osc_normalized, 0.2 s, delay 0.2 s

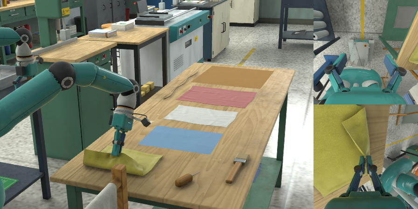R 393 -513 58, -52 2 -86, -85 4 52, 4. L 510 -75 193, 0 0 -100, 0 -100 0, 96. Camera -875 -1189 730, 87 36 -33, 37 -93 -3

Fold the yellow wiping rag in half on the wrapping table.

[0.217, -0.010, -0.021, -0.009, -0.174, -0.002, 0.88, 0.002, 0.000, -0.001, 0.000, 0.000, 0.000, -1.00]
